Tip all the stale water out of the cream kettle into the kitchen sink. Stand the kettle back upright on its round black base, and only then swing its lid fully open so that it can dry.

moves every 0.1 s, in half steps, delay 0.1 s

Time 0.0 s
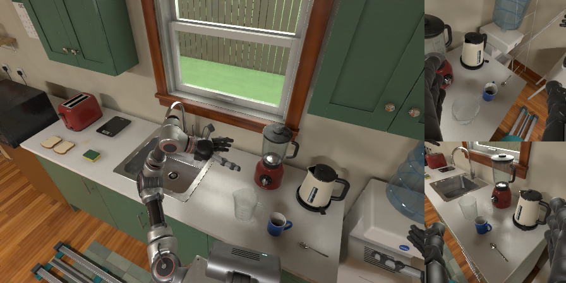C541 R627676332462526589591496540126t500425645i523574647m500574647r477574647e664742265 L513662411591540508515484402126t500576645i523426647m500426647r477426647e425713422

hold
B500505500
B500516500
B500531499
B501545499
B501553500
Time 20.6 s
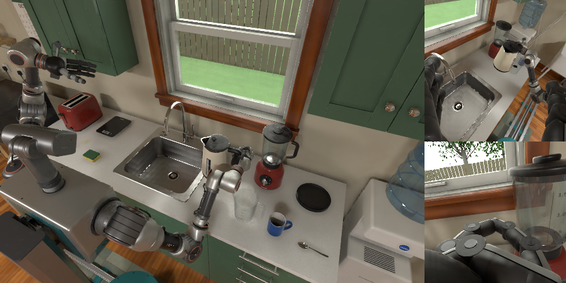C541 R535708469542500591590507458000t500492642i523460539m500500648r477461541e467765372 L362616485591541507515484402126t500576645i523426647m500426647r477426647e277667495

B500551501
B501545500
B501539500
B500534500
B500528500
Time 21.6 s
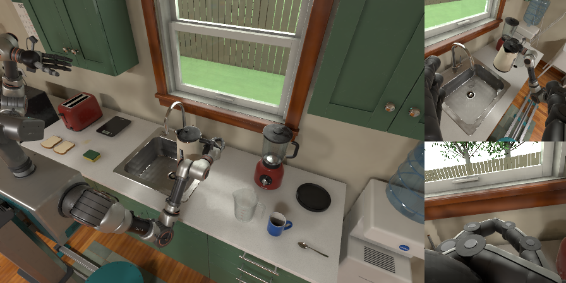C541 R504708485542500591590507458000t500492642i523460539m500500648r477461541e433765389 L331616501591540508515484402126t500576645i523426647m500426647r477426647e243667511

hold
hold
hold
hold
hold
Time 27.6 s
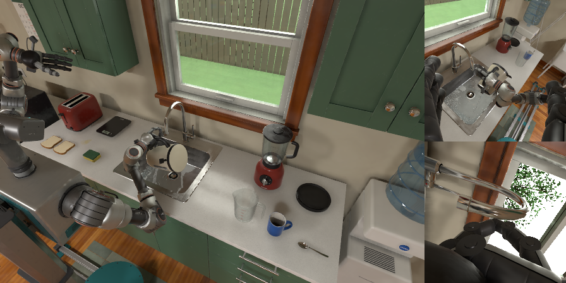C541 R418719521544502590465408519000t500492642i523460539m500500648r477461539e422764405 L331616500591541508515484402126t500576645i523426647m500426647r477426647e243667511

Re504496504
hold
hold
hold
hold
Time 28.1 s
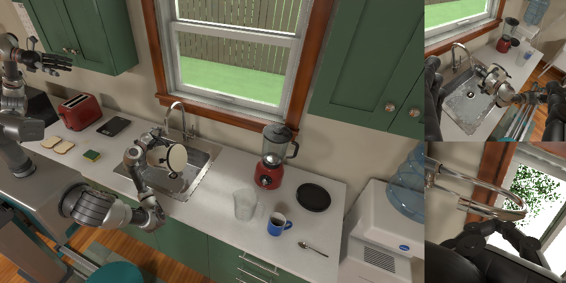C541 R417719521544502590464409519000t500492642i523460539m500500648r477461539e422764406 L331616500591541508515484402126t500576645i523426647m500426647r477426647e243667511

hold
hold
hold
hold
hold
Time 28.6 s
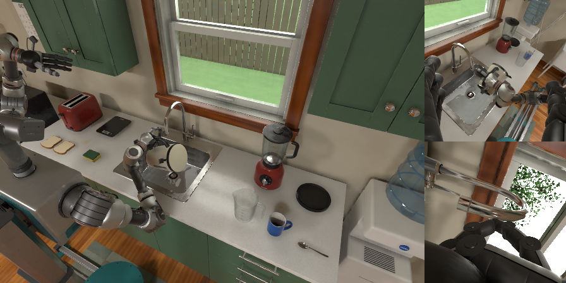C541 R417719521544502590464409519000t500492642i523460539m500500648r477461539e422764406 L331616500591541508515484402126t500576645i523426647m500426647r477426647e243667511

hold
hold
hold
hold
hold
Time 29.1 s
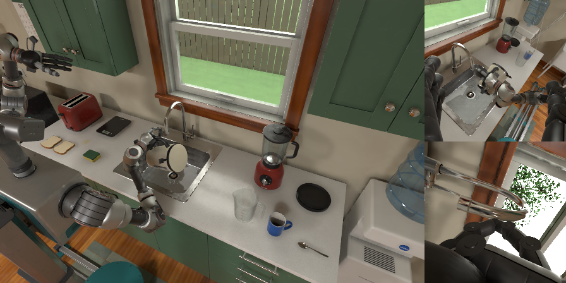C541 R417719521544502590464409519000t500492642i523460539m500500648r477461539e422764406 L331616500591541508515484402126t500576645i523426647m500426647r477426647e243667511

hold
hold
hold
hold
hold
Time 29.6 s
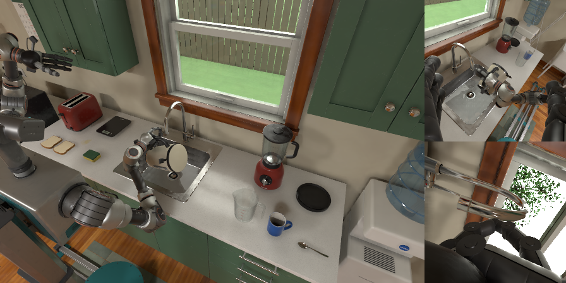C541 R417719521544502590464409519000t500492642i523460539m500500648r477461539e422764406 L331616500591541508515484402126t500576645i523426647m500426647r477426647e243667511

hold
hold
R506496495494502501500e506500499
R515496492496502504500e509502493
R529498485501500512500e514504480
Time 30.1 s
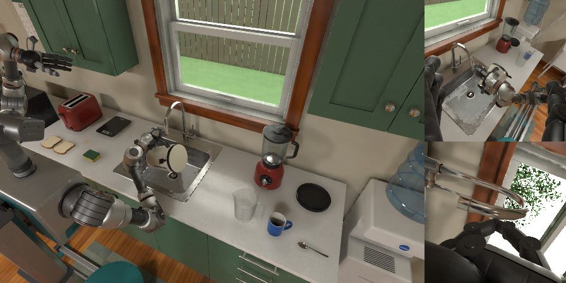C541 R418719520544502590466408519000t500492642i523460539m500500648r477461539e422764405 L331616500591541508515484402126t500576645i523426647m500426647r477426647e243667511

R542498477504500518500e517506470
R553496472507502523500e518508466
R561496469507502529500e518510464
R563492469509500531500e520506464
R561486469509500531500e519506468
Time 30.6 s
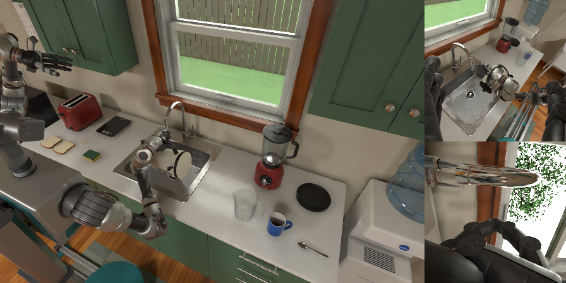C541 R432720514544502590489401507000t500492642i523460539m500500648r477461538e425766397 L331616500591541508515484402126t500576645i523426647m500426647r477426647e243667511

R561482469509502531500e517504474
R559478470509502531500e522502476
R557474472509502531500e520498482
R559472471510502533500e519498486
R559472471510502533500e519498488
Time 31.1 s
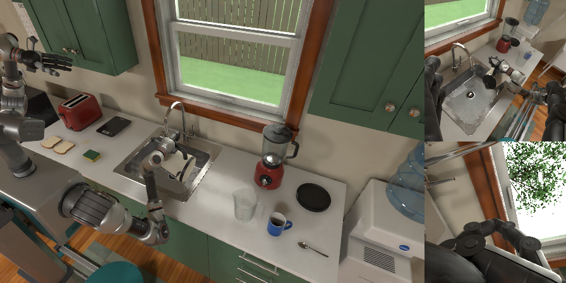C541 R449715506543501590520402492000t500492642i523460539m500500648r477461538e428767389 L331616500591541508515484402126t500576645i523426647m500426647r477426647e243667511

R557470472510502533500e521496490
R555470472510502533500e523494491
R555470472510502533500e523494493
R555470472510502535500e521494494
R555470472512502537500e522494496
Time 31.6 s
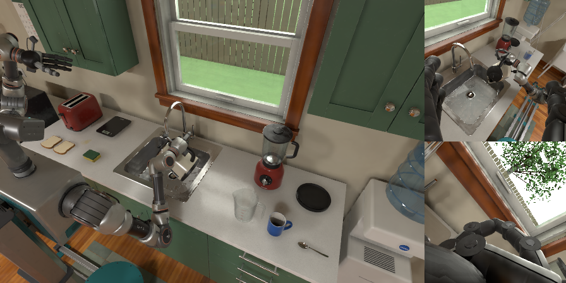C541 R465708498543501590549416478000t500492642i523460539m500500648r477461539e432766386 L331616500591541508515484402126t500576645i523426647m500426647r477426647e243667511

R555472472512502537500e520494498
R555472472512502537500e522494498
R555474472512500537500e522494498
R556478474510500537500e518496498
R554482474510502537500e514496500
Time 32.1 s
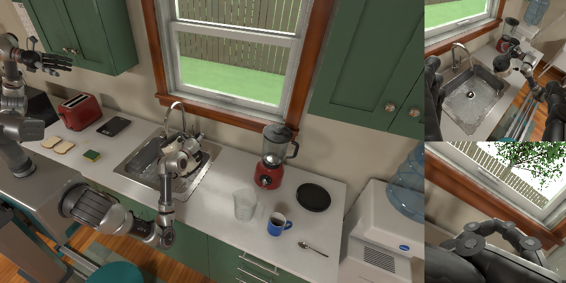C541 R480701490542500591573440466000t500492642i523460539m500500648r477461539e436764384 L331616500591541508515484402126t500576645i523426647m500426647r477426647e243667511

R552486476512502539500e510498501
R550496481512502539500e507500505
R551506484512502539500e500504504
R549518491512500539500
R546524495512500537500
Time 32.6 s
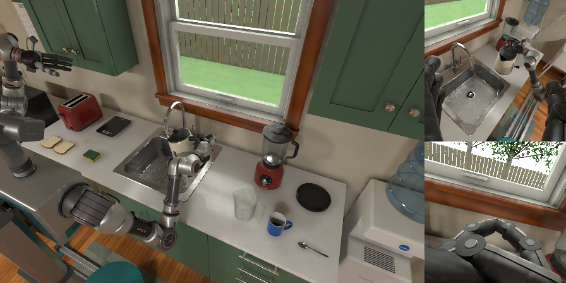C541 R495701485543500590587472459000t500492642i523460539m500500648r477461539e437764384 L331616500591541508515484402126t500576645i523426647m500426647r477426647e243667511

R540524496510502535500
R532520497509502531500
R520514498507500523500
R512508499502500516500
R506500499499502512500
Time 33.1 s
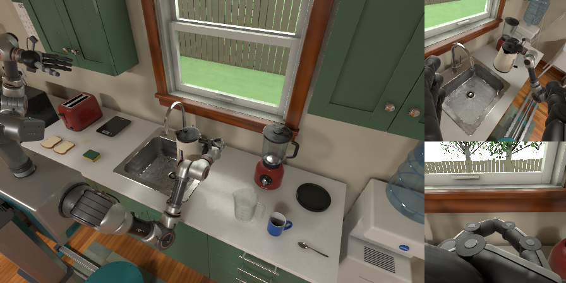C541 R504708484542500591591495458000t500492642i523460539m500500648r477461539e435765386 L331616500591541508515484402126t500576645i523426647m500426647r477426647e243667511

R500498500499502512500
R498496500499500510500
R498494498499500510500
R498496498499500510500
hold
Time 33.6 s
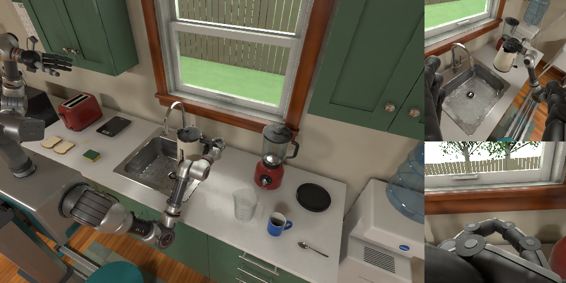C541 R505708484543500590590498457000t500492642i523460539m500500648r477461539e435765387 L331616500591541508515484402126t500576645i523426647m500426647r477426647e243667511

R498496498499500510500
hold
hold
hold
hold
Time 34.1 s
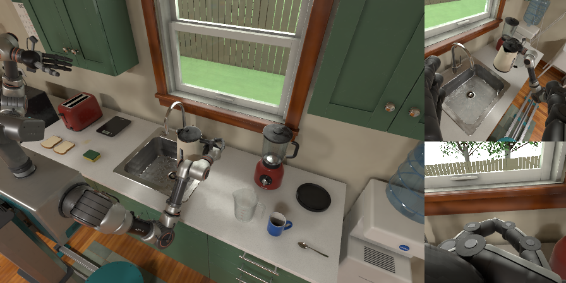C541 R505708484543500590590500457000t500492642i523460539m500500648r477461539e434765387 L331616500591541508515484402126t500576645i523426647m500426647r477426647e243667511

hold
B500498500
B500493500
B500485500
R504498498499498510500 B500478500
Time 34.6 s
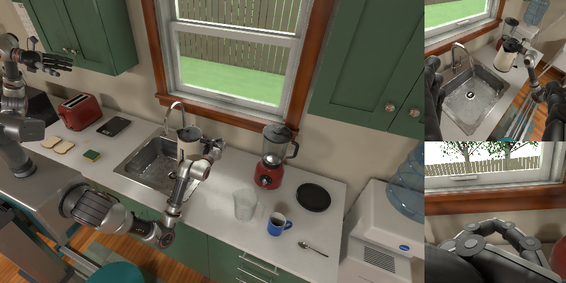C541 R506708484543500590590499457000t500492642i523460539m500500648r477461539e435765387 L332616500591540508515484402126t500576645i523426647m500426647r477426647e244667511

B500472500
R506498495499500508500 B500466499
B499460499
B499454500
B500449500
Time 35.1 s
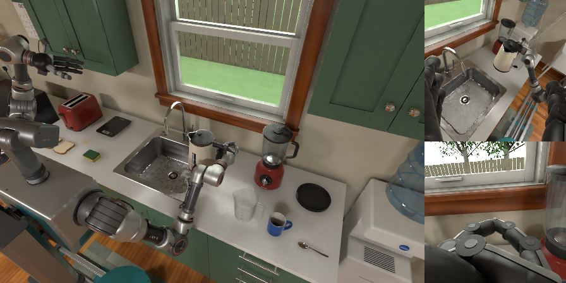C541 R523708475543500590590500457000t500492642i523460539m500500648r477461539e450765379 L349616492591540507515484402126t500576645i523426647m500426647r477426647e259667504

B500445500
B499441499
B499437499
B500434499
B499431500
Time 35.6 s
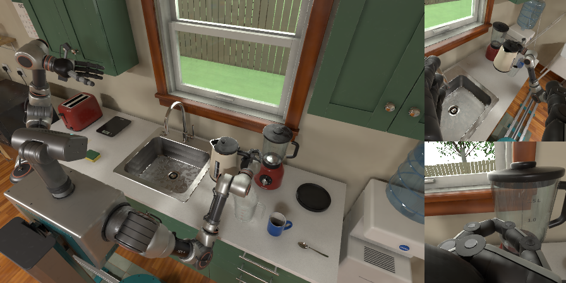C541 R552708461543500590590500457000t500492642i523460539m500500648r477461539e478765365 L378616477591540507515484402126t500576645i523426647m500426647r477426647e287667490

B499430500
B500429500
B499428499
B499428499
B500429499
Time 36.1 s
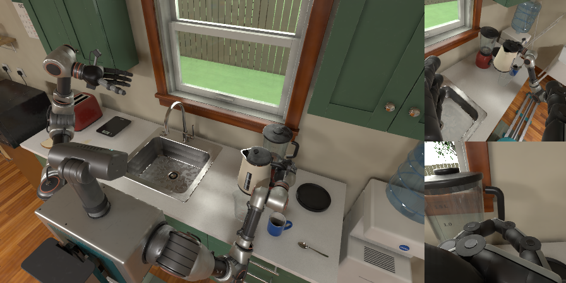C541 R587708443543500590590500457000t500492642i523460539m500500648r477461539e513765348 L414616460591541507515484402126t500576645i523426647m500426647r477426647e322667473

B500431500
B500433500
B499436499
B499440499
B500443500
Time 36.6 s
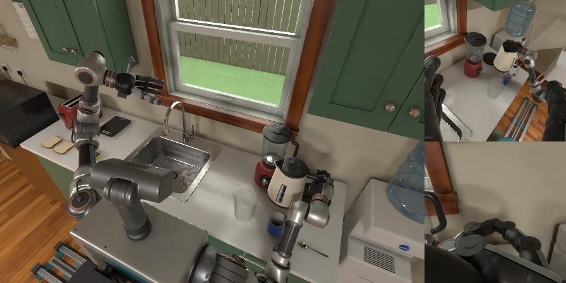C541 R621708426543500590590500457000t500492642i523460539m500500648r477461539e547765331 L448616443591541507514484402126t500576645i523426647m500426647r477426647e357667456

B500447500
B500453499
B500459499
B500464500
B500470500
